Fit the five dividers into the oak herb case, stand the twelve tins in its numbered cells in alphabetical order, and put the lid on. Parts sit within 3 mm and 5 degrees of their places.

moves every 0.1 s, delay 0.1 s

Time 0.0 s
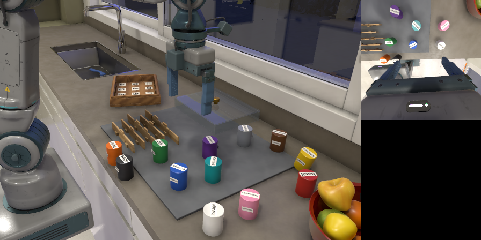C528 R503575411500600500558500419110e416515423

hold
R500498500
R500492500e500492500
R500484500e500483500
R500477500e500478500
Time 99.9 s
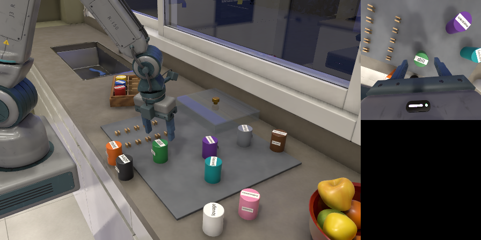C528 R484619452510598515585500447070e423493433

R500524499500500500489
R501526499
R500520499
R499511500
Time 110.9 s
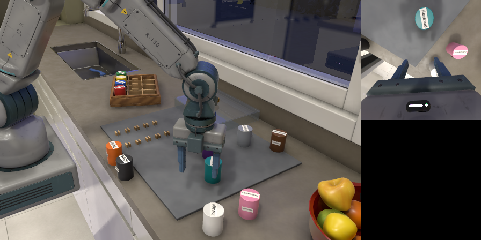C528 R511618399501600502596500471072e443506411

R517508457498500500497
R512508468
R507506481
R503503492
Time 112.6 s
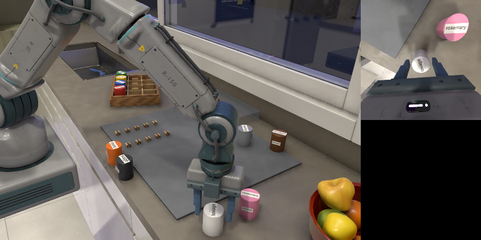C528 R517632384501600500596499471059e452517402

hold
R500500500
hold
R500498500
R500489500
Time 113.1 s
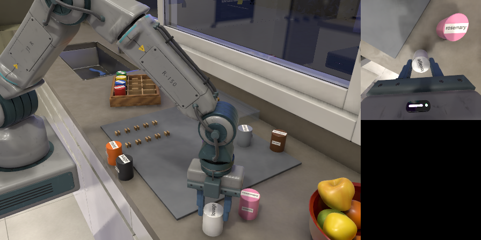C528 R517632384501600500596500471045e452516402

R499479500
R499472500
R500471500
R500480500
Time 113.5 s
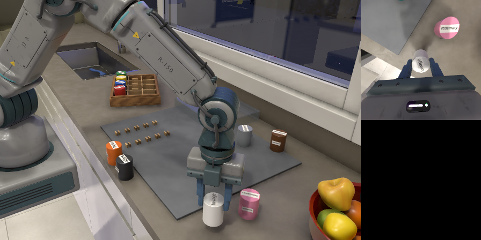C528 R517621384501600500596499471045e447512404

hold
hold
hold
R499482502
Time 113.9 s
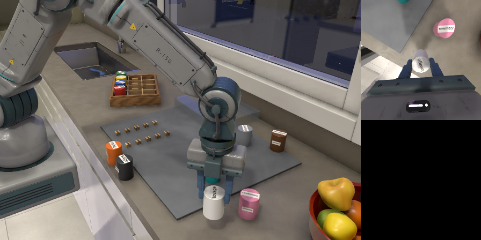C528 R517619384501600500596500471045e447511404

R498466508500499500500
R491468525500496500500
R484483543500493501500
R480494553500491501500
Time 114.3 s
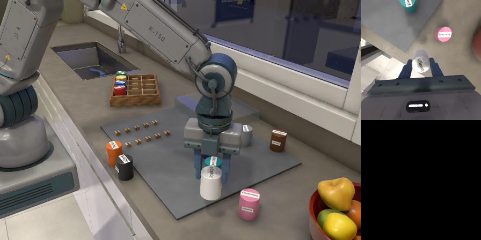C528 R513608394501600500597500476045e440504410

R479499554500491500500
R479500554500491500500
R480499555500491500500
R480499554500491500500
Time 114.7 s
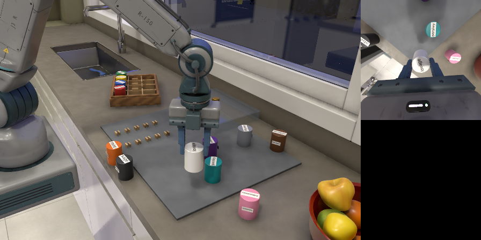C528 R505608417501600500599499489045e433498420

R480500554501491501500
R480500554501490501500
R480500554500490500500
R479500554500491500500
